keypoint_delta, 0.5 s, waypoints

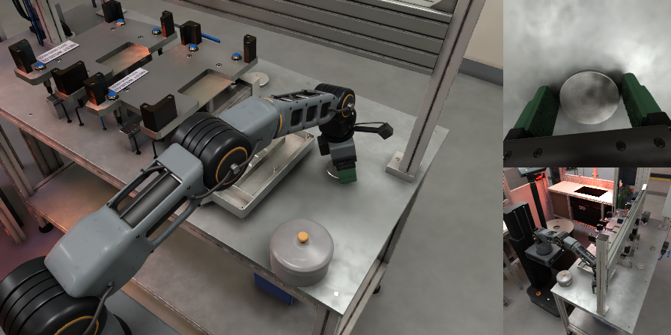R 217 730 711, 27 96 -1, 2 -2 -100, 78. Camera 750, 0 72 69, 100 0 0

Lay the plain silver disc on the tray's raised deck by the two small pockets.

R500500500501499453499501547
